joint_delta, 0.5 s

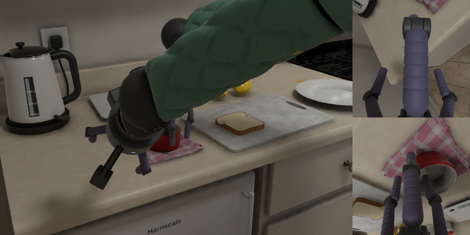R joints 3 44 29 41 -24 63 -117, 701 -239 46, 6 -3 -100, 83 55 4, 46. L joints -4 30 38 61 48 27 -108, 724 -9 135, 47 -63 -62, -87 -45 -20, 102. Torso joints 275. Camera 446 543 443, 28 -88 -39, -95 -30 -2

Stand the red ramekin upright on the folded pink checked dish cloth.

R462367538579502528529536 L500499500500500500500500
